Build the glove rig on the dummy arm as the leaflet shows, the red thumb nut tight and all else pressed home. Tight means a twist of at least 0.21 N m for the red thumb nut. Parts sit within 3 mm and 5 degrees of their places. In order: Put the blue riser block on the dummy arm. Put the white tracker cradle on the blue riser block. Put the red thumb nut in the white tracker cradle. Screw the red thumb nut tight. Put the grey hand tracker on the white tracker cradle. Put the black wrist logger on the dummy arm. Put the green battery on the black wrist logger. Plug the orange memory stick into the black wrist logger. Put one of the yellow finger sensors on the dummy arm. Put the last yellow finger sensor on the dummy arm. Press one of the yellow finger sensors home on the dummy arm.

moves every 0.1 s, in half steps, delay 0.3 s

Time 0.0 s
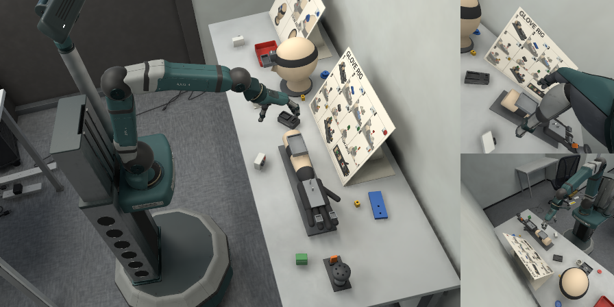C551 R504785517500600501599500512096t515488623i521606624m504606625e390715498

hold
R490506509500498500500
R475518523502496500500
R456532541502492500500
R440544558504490501500
R429550566504488501500
R426554571504486501500
R427556573504484501500
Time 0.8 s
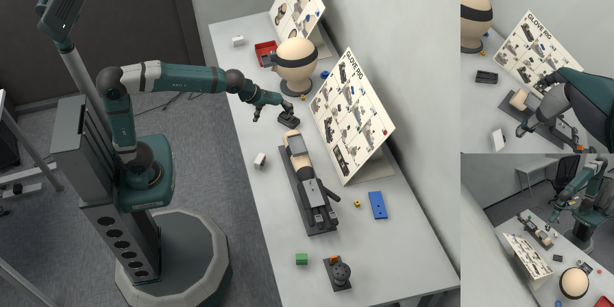C551 R498790522500600502599500516096t515488623i521606624m504606625e387715498

R427558573505484503500
R425556575505482503500
R424554576507482502500
R424554576506480501500
R423556574505480503500
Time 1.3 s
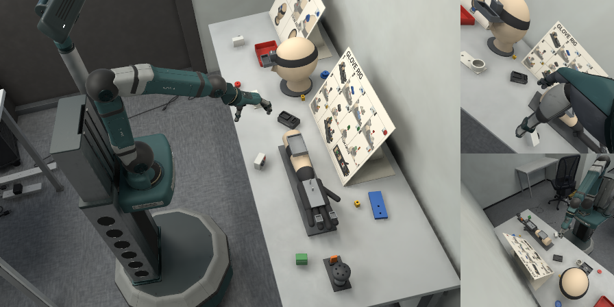C551 R479804540499600506596500529096t515488623i521606624m504606625e379715496

R423558572505480503500
R423556572505478503500
R421558572505478503500
R421560572505478503500
R421560574505478503500
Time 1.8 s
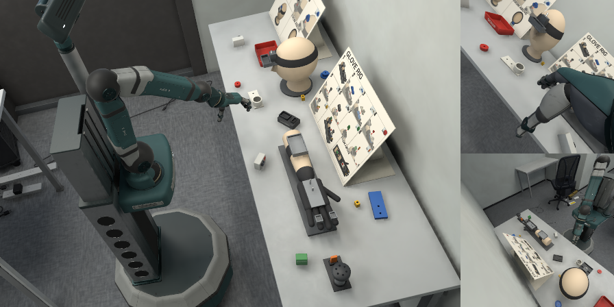C551 R458820559496600509588499547096t515488623i521606624m504606625e380715497

R422558576505476503500
R424556576505478503500
R425556571503478505500
R432548559503482503500
R448536547503486503500
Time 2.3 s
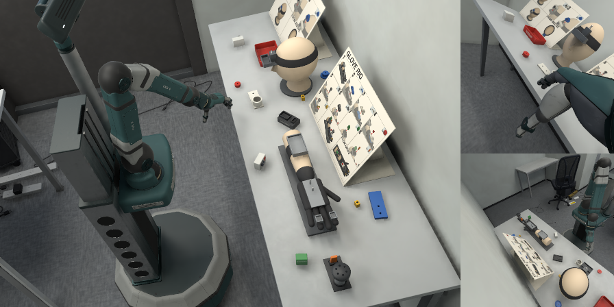C551 R441834575492599511578499563096t515488623i521606624m504606625e387715504

R466522531502492501500
R483510514502496501500
hold
R497498503
hold
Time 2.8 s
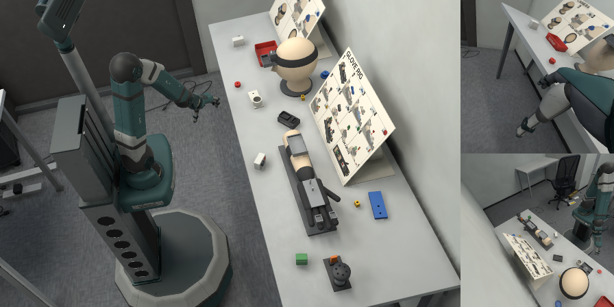C551 R429844587488599511569500572096t515488623i521606624m504606625e393718517

hold
Ri501500500
Ri502500500m501500500
Ri502500500m502500500
hold
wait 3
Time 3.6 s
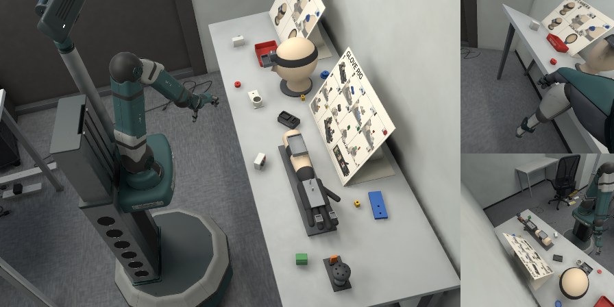C551 R428843587488599512569500572096t515488623i523605624m505606625e393718517

hold
R500498500
R500492500e500492500
R500482500e500482502
R500472498e500470502
R500466498e500464502
R500458500e500458498
R500450500e496456493
R500448500e494454491
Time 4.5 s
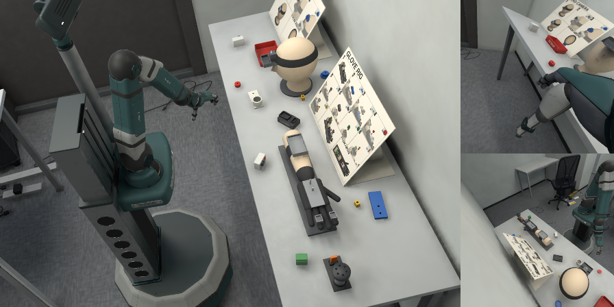C551 R428839587488599512569500572096t515488623i523606624m506606625e392713517

R500450500e497456495
R500454500e500456498
R500456500e500456500
R500458500e500458502
R500460500e500458502
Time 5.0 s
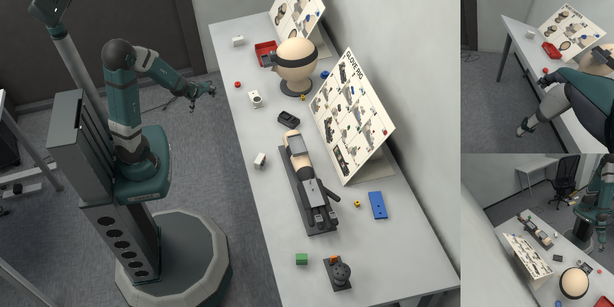C551 R428827587488599512569500572096t515488623i523606624m506606625e392703516

R500458500e500458500
R500458500e500458500
R500458500e500458502
R500458500e500458500
R502458500e500458500
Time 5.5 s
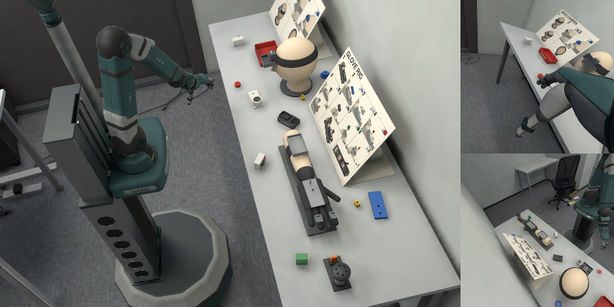C551 R428816587488599512569500572096t515488623i523606624m506606625e392692516

R502458500e500458500
R500458500e500458500
R500458500e500458500
R500460498e500458502
R500460498e500458502
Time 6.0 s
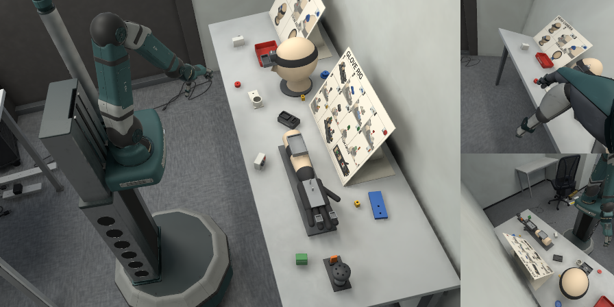C551 R428805587488599512569500572096t515488623i523606624m506606625e392681516

R500458500e500458500
R500456500e500458500
R500456500e500456500
R500456500e500456500
R500458500e500458500
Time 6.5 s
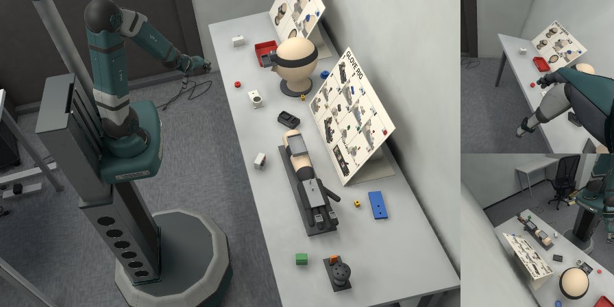C551 R428794587488599512569500572096t515488623i523606624m506606625e392670516

R500458500e500458502
R500456500e500456500
R500458500e500458502
R500464500e503460505
R500472500e507464513
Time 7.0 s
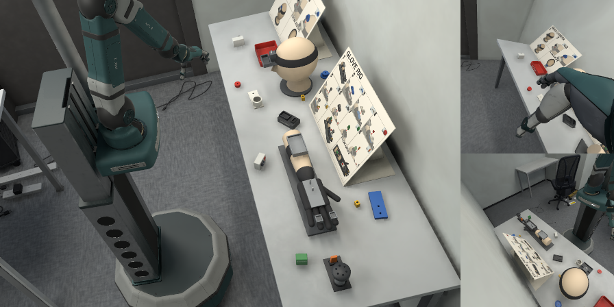C551 R428782587488599512569500572096t515488623i523606624m506606625e392656516

R500482500e506474509
R500492498e503488503
hold
hold
hold
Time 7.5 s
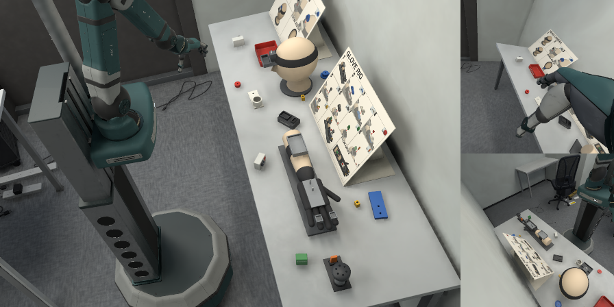C551 R428775587488599512569500572096t515488623i523606624m506606625e393649518

hold
B501500498
R500498500 B502500492
B504500485
B506500477
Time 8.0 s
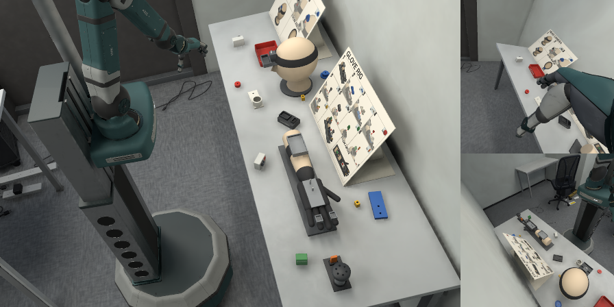C551 R428774587488599512569500572096t515488623i523606624m506606625e393649517

R502500500 B509500469
B511500462
B513500456
R502498500 B514499450
R501498498500500500500 B516499443
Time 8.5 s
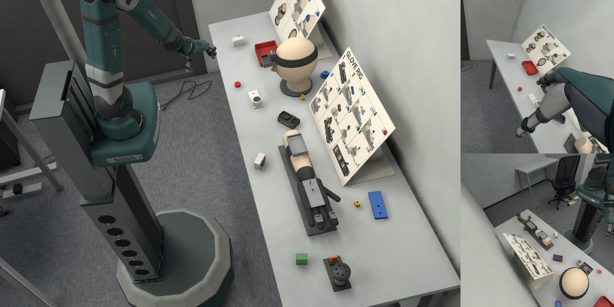C551 R438774582489599512575500567096t515488623i523606624m506606625e397649516

B518499438
B519499433
R502500500 B520499429
B522498424
B523498421
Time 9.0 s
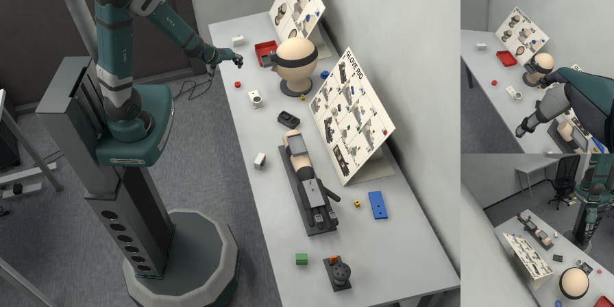C551 R465774563492599514588500548096t515488623i523606624m506606625e410649508

B523498419
R500500498 B524498417
B525498415
B525498414
B525498413
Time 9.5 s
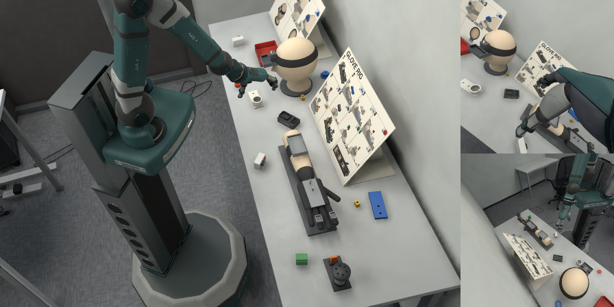C551 R493774531497599516598500521096t515488623i523606624m506606625e424649494

B525498413
B524498414
B524498416
B524498418
B523498421
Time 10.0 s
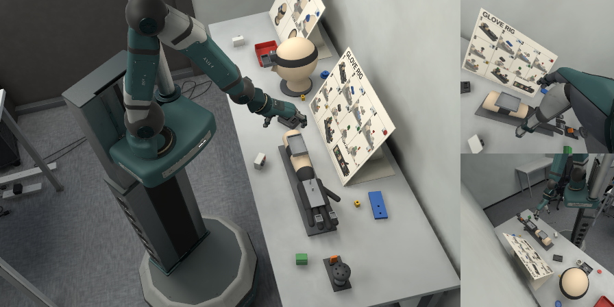C551 R511774489502599516599500489096t515488623i523606624m506606625e434649475

B522498424
B521498427
B519498432
B518498438
B516498444
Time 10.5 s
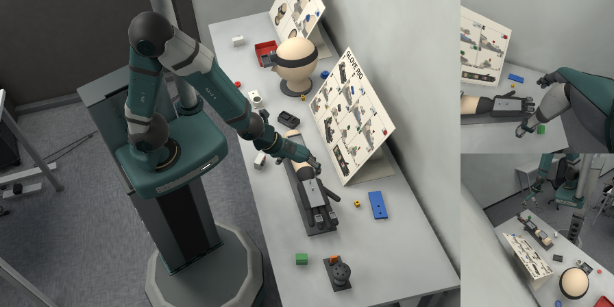C551 R515774447506599515592500461096t515488623i523606624m506606625e437649455

B515498449
R500500500 B513499455
B511499462
B509499468
B507499474
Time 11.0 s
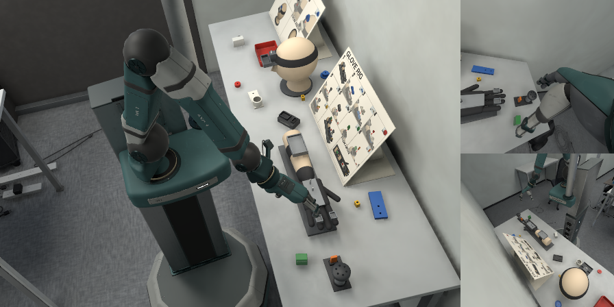C551 R511774420509599514583500445096t515488623i523606624m506606625e436649444

B505499482
R500500502 B503499489
B503499495
B512499499
B527499500
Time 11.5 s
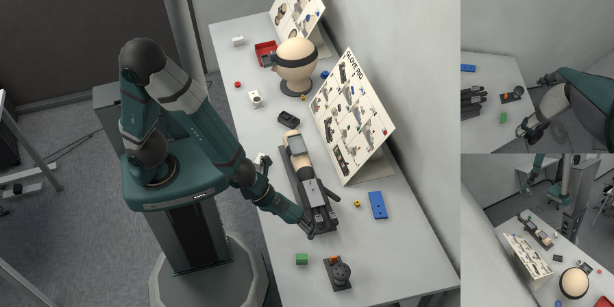C551 R507774407510599513578500437096t515488623i523606624m506606625e435649437

B542499504
B552500507
B557500507
R500498502 B556500506
B549500505
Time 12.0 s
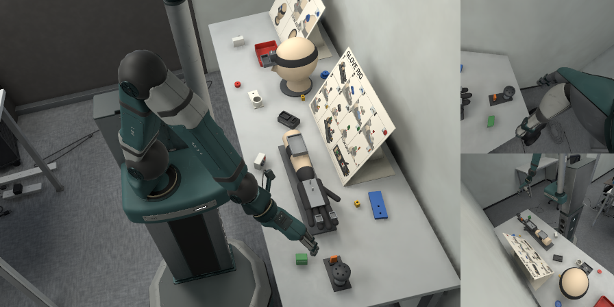C551 R510774390511599513577500436096t515488623i523606624m506606625e438649420

B539501506
B524501505
hold
hold
hold
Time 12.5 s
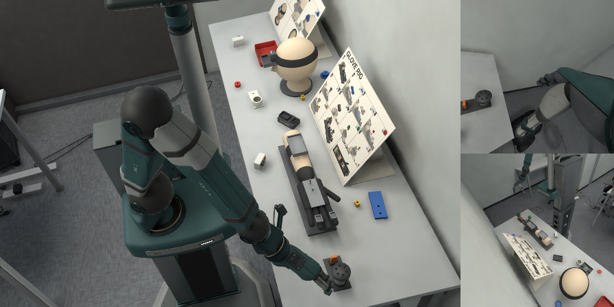C551 R515774368511599513578500437096t515488623i523606624m506606625e442649398

hold
hold
hold
hold
hold
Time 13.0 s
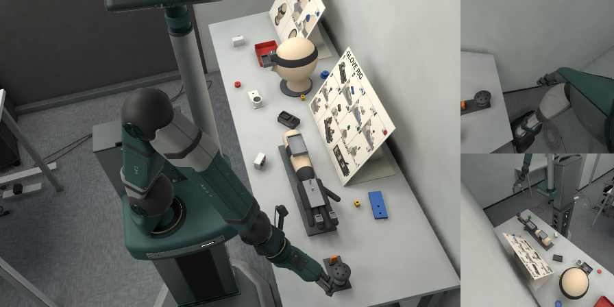C551 R515774368511599513578500437096t515488623i523606624m506606625e442649398

hold
R514512517500494500500t500509501i501488501m500491500 B500500500
R530524540500488500500t500511501i501485501m500488500
R549538560500480500500t500514501i500487500m500488500
R561546576500476500500t500512500i500489500m500488500
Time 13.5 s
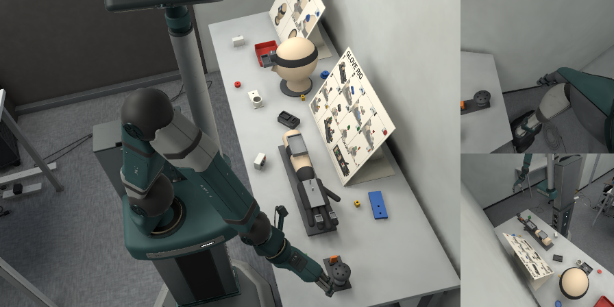C551 R515774368511599513578500437096t515488623i523605624m506606625e442649398

R568550585500474500500t500512500i500495500m500488500
R568552589502474500500t500505500i500495500m500495500
R569552590501476498500t500504500i500497500m500495500
R569550590501476498500t500505500i500496500
R568550589500478500500t500502500i500499500
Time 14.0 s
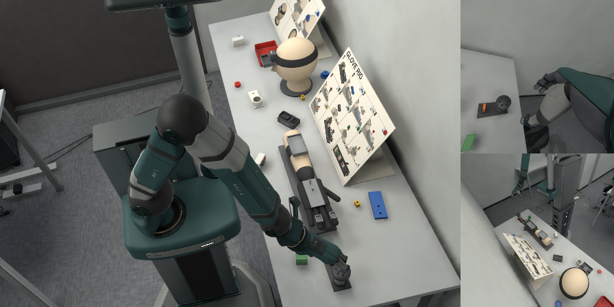C551 R529785385507599515589500454063t515508624i524586625m506586625e457654398

R568552587500478500500t500507500i500496500m500496500
R568554589501480498500t500499500i500501500m501500500
R567554591501482498500i500501500
R565552589501482498500
R564552588500482500500
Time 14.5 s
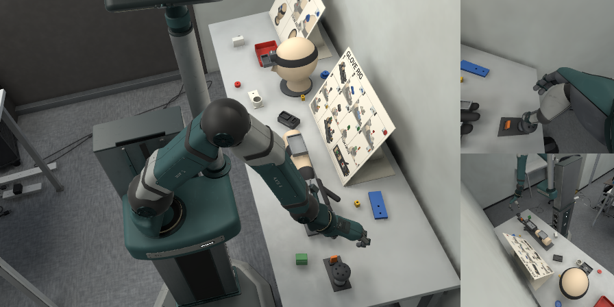C551 R546799407504599516596501473053t515513624i524581625m506582625e476666405

R566550585500484500500
R568550585501486498500
R566548587501486498500
R566550589501486498500
R566550589500486498500
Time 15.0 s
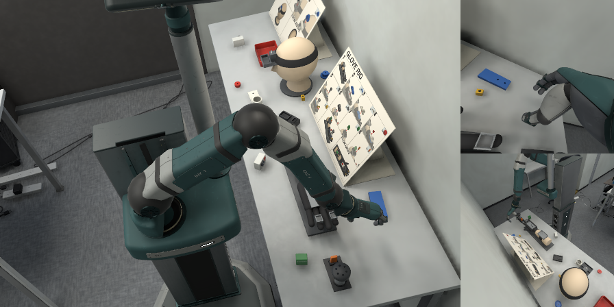C551 R566814431501599516599501489057t515511624i524583625m507583625e493686417

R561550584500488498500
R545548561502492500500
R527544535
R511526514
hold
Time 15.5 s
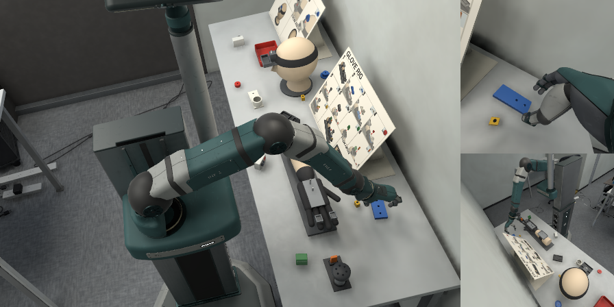C551 R580826450499599516600501500057t515511624i524583625m507583625e499702426

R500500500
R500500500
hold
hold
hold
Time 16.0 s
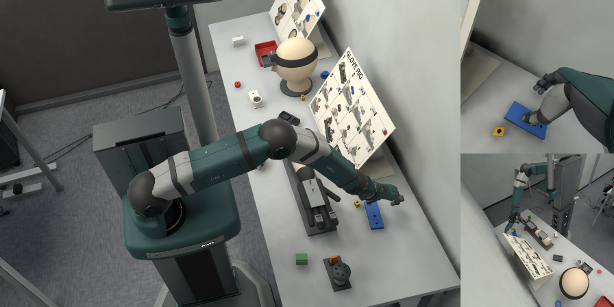C551 R583831453499599517600501500057t515511624i524583625m507583625e501710428

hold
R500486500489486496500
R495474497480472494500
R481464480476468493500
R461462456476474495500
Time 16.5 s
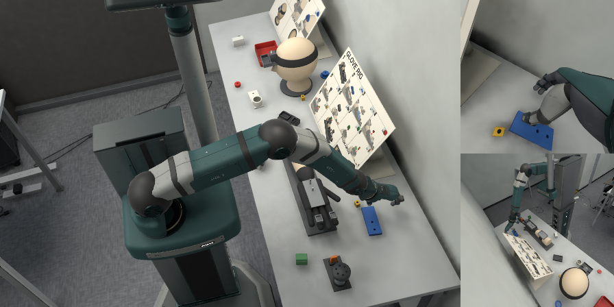C551 R583831453499599517600500501057t515511624i524583625m507583625e501710428

R443468431483486498500
R429478416492500500500
R425482409496508499500
R422480408496510501500
R422480406496512501500
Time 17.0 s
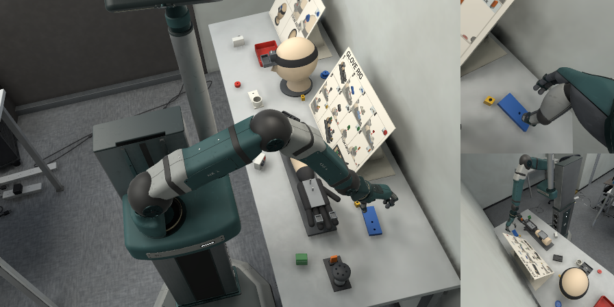C551 R572822440503600498598498521057t515511624i524583625m507583625e497695423

R422482406496512501500
R421482404496514501500
R423482403496516501500
R423482401496516501500
R424480399494518501500
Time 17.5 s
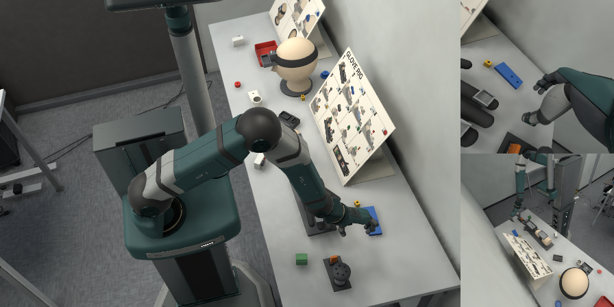C551 R551817416503600494599498511057t515511624i524583625m507583625e491682411

R423482401495518503500
R421484404497520503500
R423486403496522501500
R425486403496524501500
R425486401497526503500
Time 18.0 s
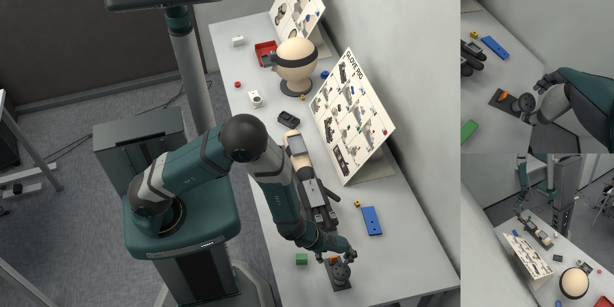C551 R531812392501600490600499495057t515511624i524583625m507583625e483674398

R425484401497526503500
R423484401495526503500
R419482400495528503500
R419482400497530503500
R421480400497532503500
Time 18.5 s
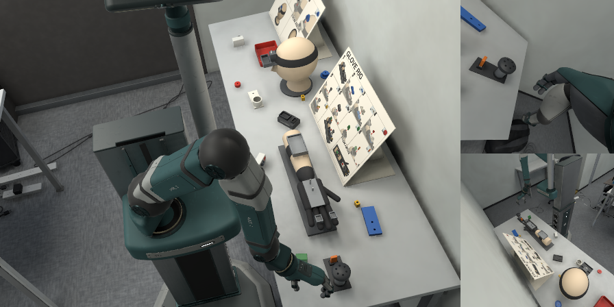C551 R514808371498599488597499476057t515511624i524583625m507583625e475669387

R421482402497530503500
R424482405497530503500
R436484421497524503500
R451488442497518503500
R471494466
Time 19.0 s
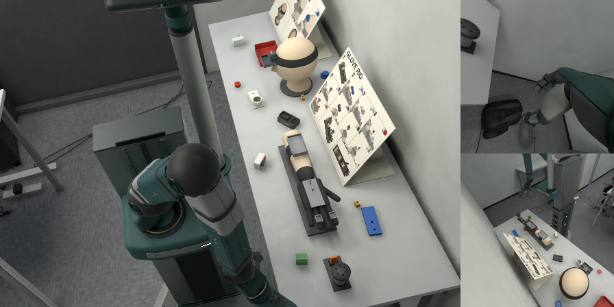C551 R492803345492599486586500449057t515511624i524583625m507583625e459664373

hold
hold
hold
hold
hold
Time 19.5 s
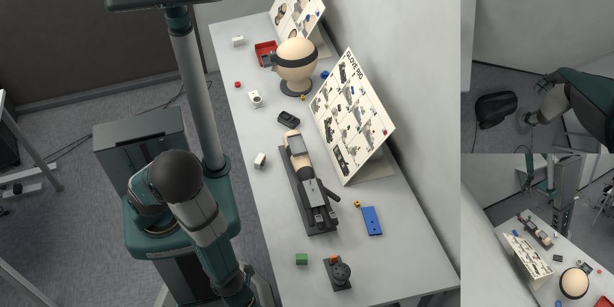C551 R485801338489598486582500443057t515511624i524583625m507583625e454662371

B496500500
B486500500
B471500500
B457500500
B447500500
B441500499
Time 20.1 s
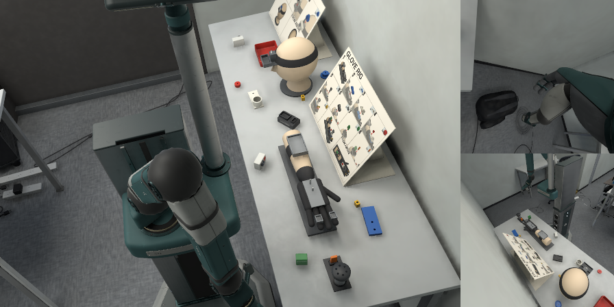C551 R484802342489598486582501443057t515511624i524583625m507583625e453662376

B440500499
B444500499
B453500500
B465500500
B480500500
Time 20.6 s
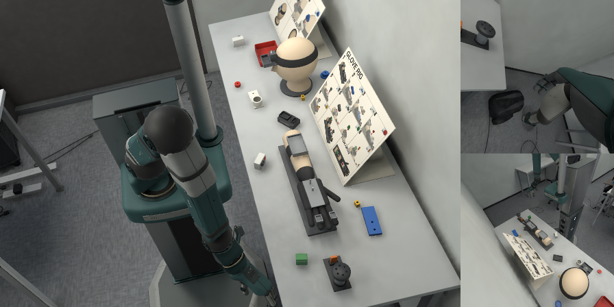C551 R479801369489598486582500442057t515511624i524583625m507583625e449662399

B494500501
B500500506
B501500513
B500500521
B500500529
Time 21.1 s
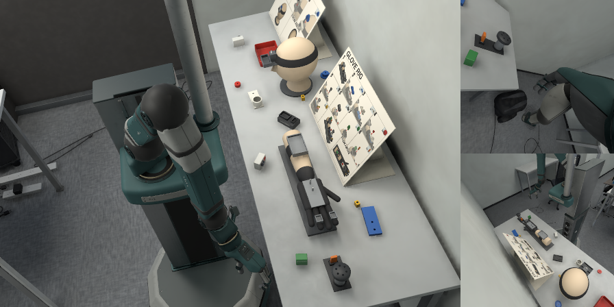C551 R477801381490598485582500443057t515511624i524583625m507583625e446662415

B500500535
B501500541
B501500547
R502500501 B500500554
B500500560
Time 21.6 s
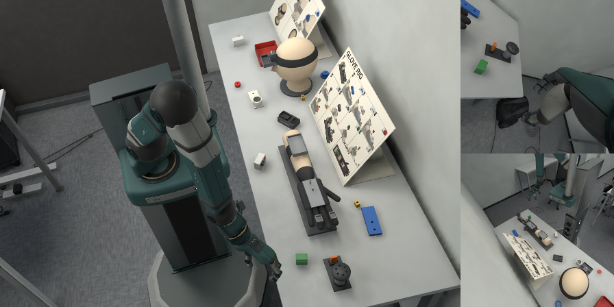C551 R485801388491598485587500451057t515511624i524583625m507583625e450662418

B500500565
B500500569
B500500573
B500500577
B500500580
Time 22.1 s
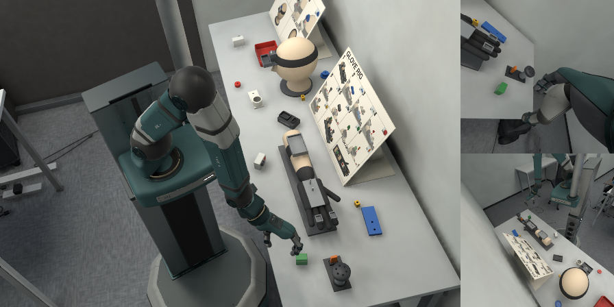C551 R502802408495598483596500472057t515511624i524583625m507583625e461662429

B500500582
B500500584
B500500586
B500500588
B500500589
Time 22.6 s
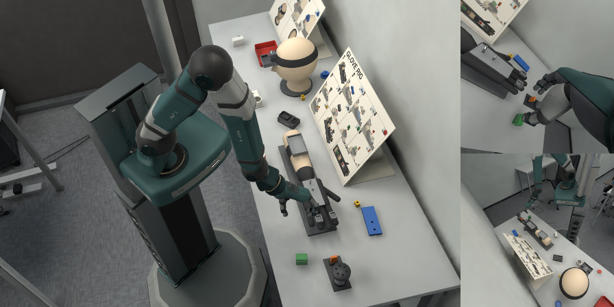C551 R515802437500598482600500501057t515511624i524583625m507583625e470662446

B500500588
B500500587
B500500586
B500500584
B500500581
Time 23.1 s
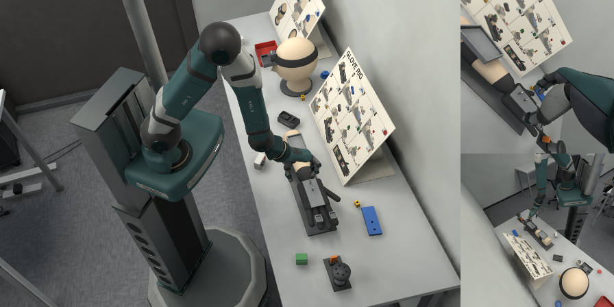C551 R519802472505598483594500533057t515511624i524583625m507583625e474662466

B500500577
B500500574
B500500570
B500500565
B500500559
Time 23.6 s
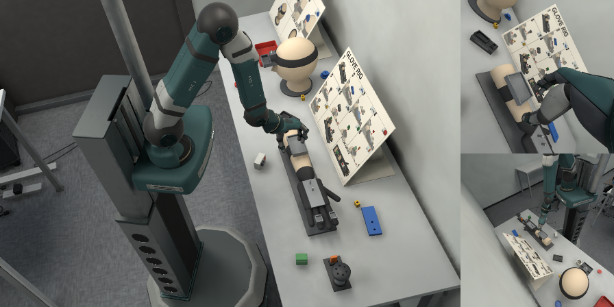C551 R514802501510598485583500556057t515511624i524583625m507583625e472662482

B500500554
B500500549
B500500542
B500500536
R500498498 B500500529
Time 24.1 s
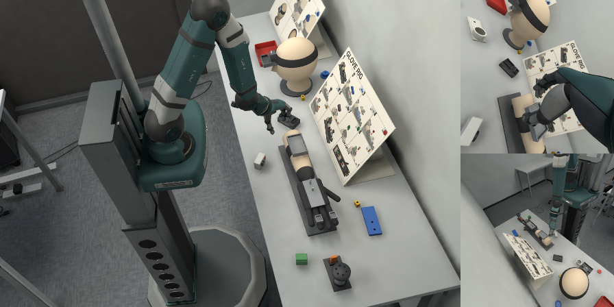C551 R504802523513598488568500573057t515511624i524583625m507583625e467662496

B500500522
B500500514
R502500500 B500500508
hold
hold
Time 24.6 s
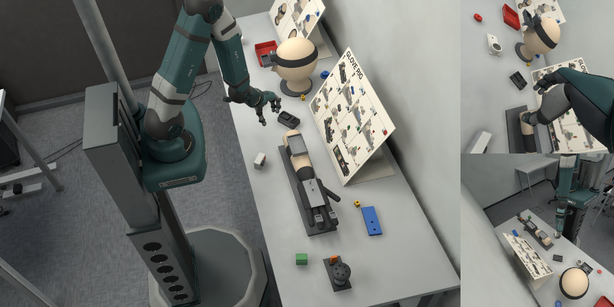C551 R497801533514598489560500580057t515511624i524583625m507583625e463662503

R503500497500502500500
R518500481500508500500
R538500460500516500500
R557500437500524500500
R571500419500530500500
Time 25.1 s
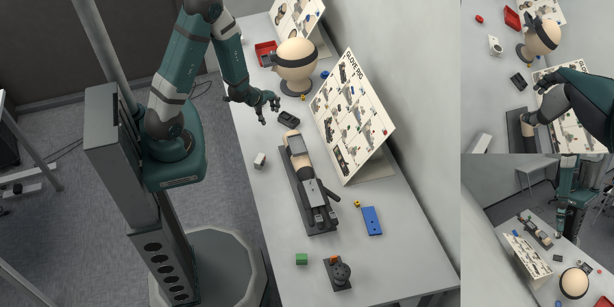C551 R498801533514598489561500579057t515511624i524583625m507583625e463662503

R579502409500534500500
R584508406500534500500
R586514403500532498500
R586518403498530499500
R584524404498530499500
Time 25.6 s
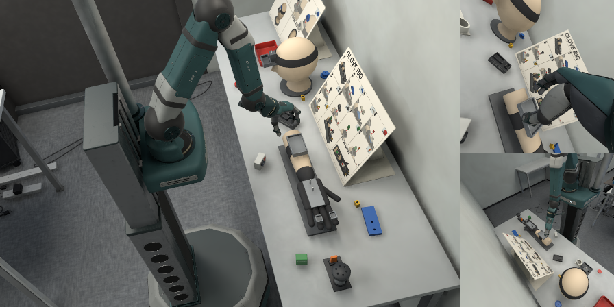C551 R513802516510599487578500563057t515511624i524583625m507583625e469663495

R584528404500528498500
R582526404500526498500
R584524404500524500500
R584524406500524500500
R585526408500522498500
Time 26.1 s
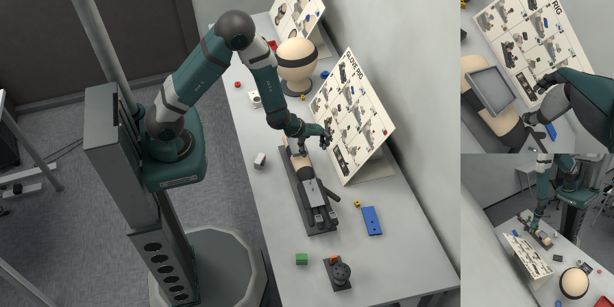C551 R536808490506598484592500538057t515511624i524583625m507583625e484671480

R583528408500520498500
R580532411500518498500
R578540412500516498500
R578546414500516498500
R579548415500516498500
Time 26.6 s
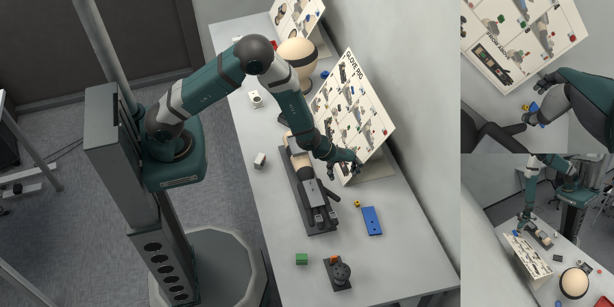C551 R555814469503599483598501521057t515511624i524583625m507583625e492679470

R574546421500514498500
R554548440500508498500
R530546462500506498500
R512530483
hold
